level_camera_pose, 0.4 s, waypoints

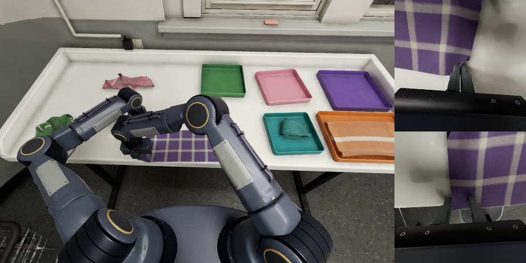R -231 733 357, 5 100 1, 100 -5 3, 33. L -229 728 486, 9 100 0, -100 9 -3, 2. Base. Head 0 56. Camera 747, 0 83 56, 100 0 0
R442683339505600501600495503033 L443682371509600500400509497002 B500500500 E500500

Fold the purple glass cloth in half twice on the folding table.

R444685339506600501600494503025 L443682371509600500400509497001
